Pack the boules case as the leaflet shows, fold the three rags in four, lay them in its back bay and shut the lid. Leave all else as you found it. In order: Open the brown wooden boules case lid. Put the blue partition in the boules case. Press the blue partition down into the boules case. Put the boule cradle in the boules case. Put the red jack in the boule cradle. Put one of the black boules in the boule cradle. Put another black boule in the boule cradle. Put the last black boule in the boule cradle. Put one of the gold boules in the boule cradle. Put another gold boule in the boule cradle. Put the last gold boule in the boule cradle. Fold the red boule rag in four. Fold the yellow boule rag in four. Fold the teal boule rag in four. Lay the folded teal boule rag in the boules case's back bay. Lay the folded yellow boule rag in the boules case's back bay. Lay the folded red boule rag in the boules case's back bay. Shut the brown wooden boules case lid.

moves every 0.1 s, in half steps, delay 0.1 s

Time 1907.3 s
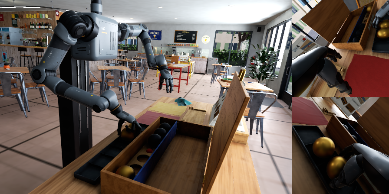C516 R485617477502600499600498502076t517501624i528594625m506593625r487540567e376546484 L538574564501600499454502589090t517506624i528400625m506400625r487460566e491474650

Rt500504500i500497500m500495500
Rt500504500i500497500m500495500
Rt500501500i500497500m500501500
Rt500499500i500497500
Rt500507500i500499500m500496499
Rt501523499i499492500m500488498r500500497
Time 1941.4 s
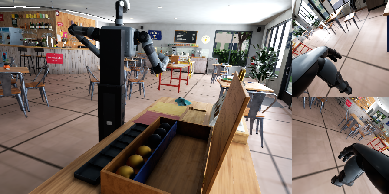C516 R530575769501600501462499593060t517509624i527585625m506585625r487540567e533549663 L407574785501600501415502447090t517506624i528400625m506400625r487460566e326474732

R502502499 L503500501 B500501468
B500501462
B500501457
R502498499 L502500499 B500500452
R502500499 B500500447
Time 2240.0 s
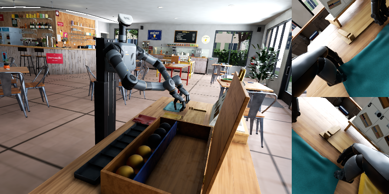C516 R576621609496600500595504468025t517526623i525567624m506568624r486568621e477565568 L595623660496600502416496554026t517475624i525432625m506432625r486432621e534545749

R502472499 L501470502
R500468500 L503466501
R499466498 L502468499
R497474499 L500474500
R497480499 L500480500
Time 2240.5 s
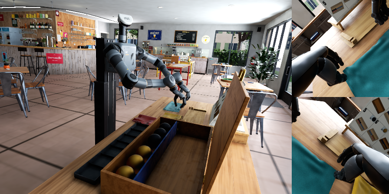C516 R576614609496600500595504468026t517525623i525568624m506568624r486568621e478563566 L595615660496600502416496554027t517475624i525432625m506432625r486432621e535541751

L500490500
R500496500 L500496500
hold
hold
R501498504500494500500m500501500 L501494504m500499500
R502496510499488498500t500499500i500501500r500501500 L502488510t500501500i500499500m500498500r500499500
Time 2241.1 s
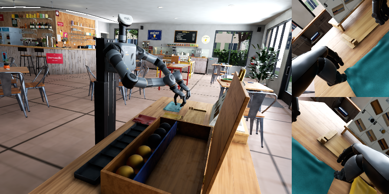C516 R576612609495600500595504470026t517525623i525568624m506568624r486568621e478562566 L595613661496600502416496554027t517475624i525432625m506432625r486432621e535540751

R500492519501482497500m500501500 L503482520499500498500
R501490525501478497500t500498500i500502500m500502500r500502500 L505478526499500496500t500502500i500498500m500498500r500498500
R500488530499474496500 L506474528
R500488530499472496500t500498500i500502500m500502500r500502500 L508474527499498496500t500502500i500498500m500498500r500497500
R499490528501472496500 L508474527t500502500r500498500
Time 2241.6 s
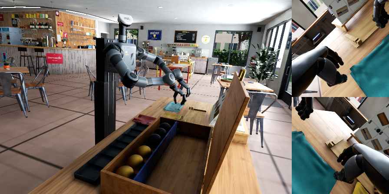C516 R576610616498600499600501490030t517523623i526570624m506571624r485571621e478561565 L597607667499600501415499553031t517477624i526430625m506429625r485429621e532535756

R500490530501470497500t500498500i500502500m500502500r500502500e505484492 L508474529499498496500t500502500i500498500m500498500r500498500e490468520
R501490532499470498500e511482494 L508474529t500502500
R501490533499470498500t500498500i500502500m500502500r500502500 L511476530497500497500t500502500i500498500m500498500r500498500
R500498536501470497500r500501500 L510478533497498497500t500502500
R503500537502470499500t500498500m500501500r500501500 L508478533499498496500t500502500i500498500m500498500r500498500
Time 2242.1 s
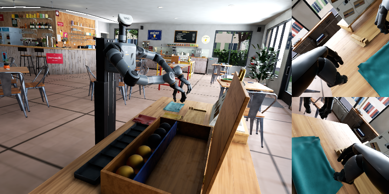C516 R576608625501600499598499518035t517521623i526573624m506573624r485573621e481557564 L599601675502600499415502552036t517479624i526427625m506426625r485426621e529527762

R504500539500468500500 L504476535499498496500t500502500
R503500544500468500500t500498500i500501500m500501500r500502500 L503476533499498496500t500502500i500498500m500498500r500498500
R504502545500468500500 L505478532499498496500
R507502544500468500500t500498500i500502500m500502500 L507476531499498496500t500502500i500498500m500498500r500498500
R509500542502468499500 L505476532499498496500
